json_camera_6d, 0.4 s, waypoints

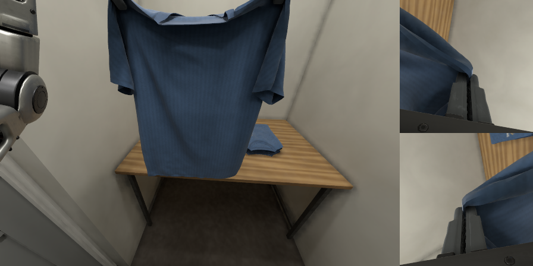R 174 -301 293, 9 0 100, -6 100 0, 2. L -193 -321 328, 9 0 100, 6 -100 0, 2. Base. Head 4 32. Camera 599, 0 -85 -53
{"right": {"position": [0.174, -0.301, 0.293], "rotation": [0.994, 0.056, -0.089, -0.056, 0.998, 0.002], "gripper": 0.002}, "left": {"position": [-0.193, -0.321, 0.328], "rotation": [-0.994, -0.057, 0.091, 0.057, -0.998, -0.003], "gripper": 0.002}, "base": [0.000, 0.000, 0.000], "head": [0.070, 0.558]}

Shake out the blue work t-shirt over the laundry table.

{"right": {"position": [0.171, -0.276, 0.310], "rotation": [0.995, 0.049, -0.083, -0.051, 0.999, -0.011], "gripper": 0.001}, "left": {"position": [-0.199, -0.293, 0.340], "rotation": [-0.995, -0.052, 0.084, 0.052, -0.999, 0.006], "gripper": 0.001}, "base": [0.000, 0.000, 0.000], "head": [0.070, 0.557]}
